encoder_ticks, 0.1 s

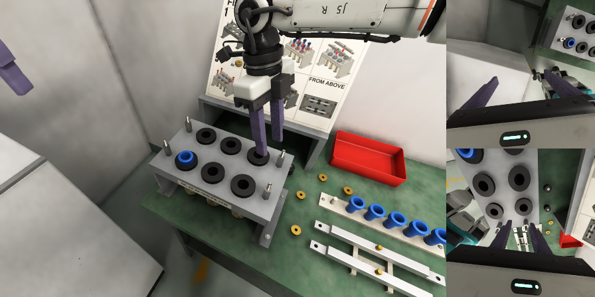R joints 109 10 -110 74 -65 96 11, 466 -86 250, -18 -21 -96, 75 -67 1, 49. L joints -18 125 35 94 125 -99 23, 399 389 428, 0 0 -100, 0 -100 0, 128. Torso joints 407. Base. Head 3 49. Camera 147 4 593, 65 4 -76, 5 -100 0
3284,2162,799,2895,1309,3137,2171,49,1849,3470,2447,3115,3467,916,2308,128,407,0,0,2048,2083,2608

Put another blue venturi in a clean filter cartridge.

3321,2282,803,3003,1300,3135,2161,56,1849,3471,2447,3116,3466,916,2309,128,407,0,0,2048,2085,2609
